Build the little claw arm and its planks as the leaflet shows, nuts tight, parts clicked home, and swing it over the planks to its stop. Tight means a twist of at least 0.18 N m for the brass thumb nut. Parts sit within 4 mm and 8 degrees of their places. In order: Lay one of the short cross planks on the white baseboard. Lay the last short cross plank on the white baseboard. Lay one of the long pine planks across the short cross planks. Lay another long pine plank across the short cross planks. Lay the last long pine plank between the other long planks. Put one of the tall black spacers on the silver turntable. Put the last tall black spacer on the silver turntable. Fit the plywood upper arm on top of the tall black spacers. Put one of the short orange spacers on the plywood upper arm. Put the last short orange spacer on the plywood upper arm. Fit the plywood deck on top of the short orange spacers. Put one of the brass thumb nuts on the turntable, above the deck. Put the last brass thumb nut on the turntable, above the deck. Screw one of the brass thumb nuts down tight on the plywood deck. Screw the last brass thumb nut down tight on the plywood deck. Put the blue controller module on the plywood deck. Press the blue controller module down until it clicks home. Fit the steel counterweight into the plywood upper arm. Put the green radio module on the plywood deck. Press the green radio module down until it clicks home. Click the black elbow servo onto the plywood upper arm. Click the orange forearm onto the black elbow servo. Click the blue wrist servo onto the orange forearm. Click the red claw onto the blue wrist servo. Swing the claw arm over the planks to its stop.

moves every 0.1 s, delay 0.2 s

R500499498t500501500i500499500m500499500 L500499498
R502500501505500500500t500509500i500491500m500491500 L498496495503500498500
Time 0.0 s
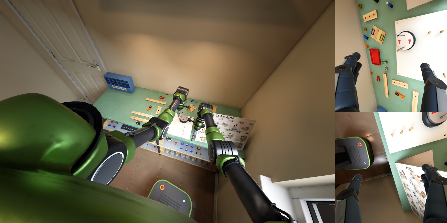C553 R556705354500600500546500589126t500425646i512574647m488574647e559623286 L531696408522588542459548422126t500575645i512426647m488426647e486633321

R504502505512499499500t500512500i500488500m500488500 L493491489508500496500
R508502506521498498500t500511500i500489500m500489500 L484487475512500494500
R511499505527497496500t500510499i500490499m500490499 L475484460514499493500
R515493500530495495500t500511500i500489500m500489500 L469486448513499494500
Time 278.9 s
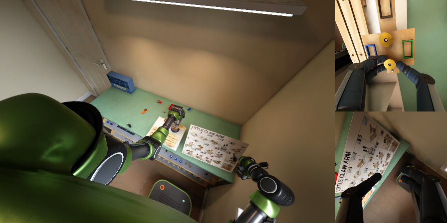C553 R596668283513597522521519404041t500470645i512528647m488529647e539655198 L525719385494600492562510578020t500519645i512482647m488481647e476649301

Lt500497499i500502499m500505498
Lt500491496i500507497m500510496
Lt500489495i500509496m500512496
hold
L499499499500507500500t500489496i500510497m500512497
L500498499500518500500
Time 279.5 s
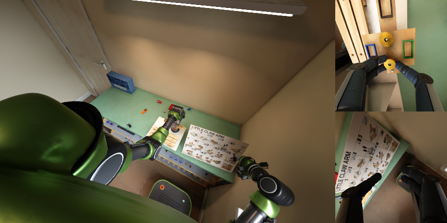C553 R596668283513597522521519404041t500470645i512528647m488529647e539655198 L525719385494600492562510578015t500516645i512484646m488483646e476649301

L500499498500532500500t500488495
L500499498500544500500i500510496m500511496
L500499498500553500500m500511496
L500499498500557500500t500486495i500511496m500512496
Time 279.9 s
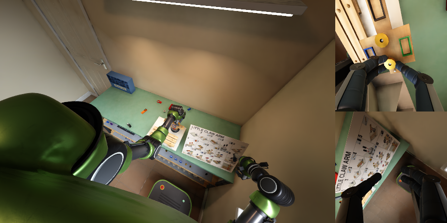C553 R596668283513597522521519404041t500470645i512528647m488529647e539655198 L525719385491599494583510555015t500516645i512484646m488484647e476648302

L500499498500558499500t500485493m500513495
L499499498499558499500t500484493i500512495
L499499498499559499500
L499499498500559500500
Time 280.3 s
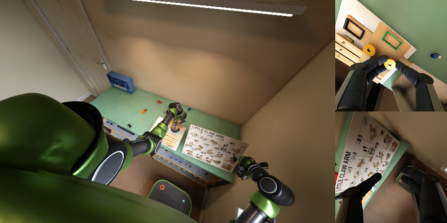C553 R596668283513597522521519404041t500470645i512528647m488529647e539655198 L525720384490599501599510491015t500516645i512485646m488484647e477645309

L498498498500559500500
L498498498500558500500
L498499498499558500500
L498499498499558501500
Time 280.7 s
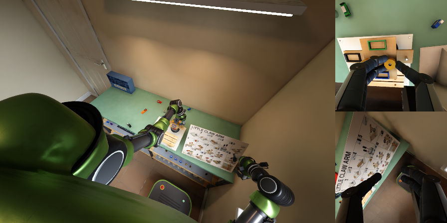C553 R596668283513597522521519404041t500470645i512528647m488529647e538655198 L525719384493599508570510429014t500516645i512485646m488484647e481639317

L497498499500559501500
L497498499500559501500
L497498499500559501500
L497498500500558501500
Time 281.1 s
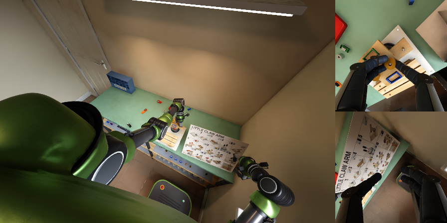C553 R596668283513597522521519404041t500470645i512528647m488529647e539655198 L525720383500599510508510401014t500516645i512485646m488484647e486632323

L497499500500558501500
L497498500500558501500
L498498501501559501500
L498499501501559501500
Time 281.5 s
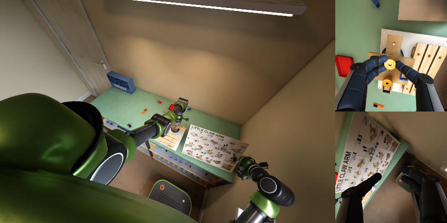C553 R596668283513597522521519404041t500470645i512528647m488529647e538655198 L524720383507599508444510418014t500516645i512485646m488484647e491629324

L498499501501559501500
L498498501501559501500
L499499501501559501500
L499499502501558501500
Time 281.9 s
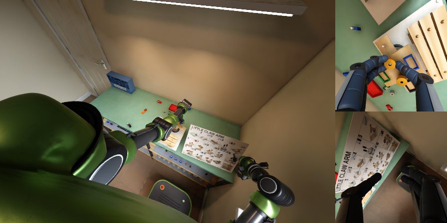C553 R596668283513597522521519404041t500470645i512528647m488529647e538655198 L524720384511599502404511474014t500516644i512485646m488484647e491633319

L500499502501558500500
L500498501501558500500
L500498501501559500500
L501499501501558500500
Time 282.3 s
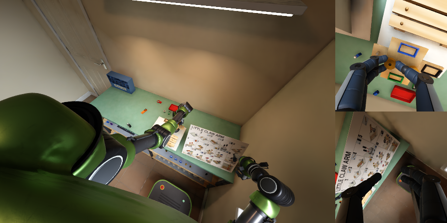C553 R596668283513597522521519404041t500470645i512528647m488529647e538655198 L524720385510599495409511541014t500516644i512485646m488484647e488640311

L501499501501558500500
L501499500501558499500
L501499500501558499500
L501499500501558499500
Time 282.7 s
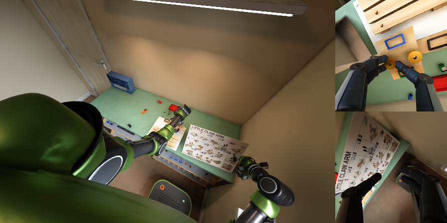C553 R596668283513597522521519404041t500470645i512528647m488529647e539655198 L524720385504599490457511589014t500516644i512485646m488484647e483645304

L501498499501554500500
L501498499501547500500
L500498500501534500500
L500498500501519499500
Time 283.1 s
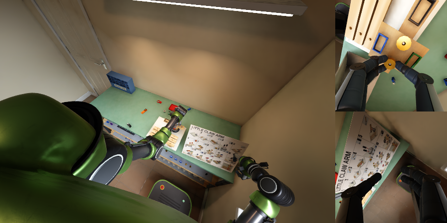C553 R596668283513597522521519404041t500470645i512528647m488529647e539655198 L525720385498599489520511597014t500516644i512485646m488484647e478648300

hold
hold
L499498500500500500500
hold
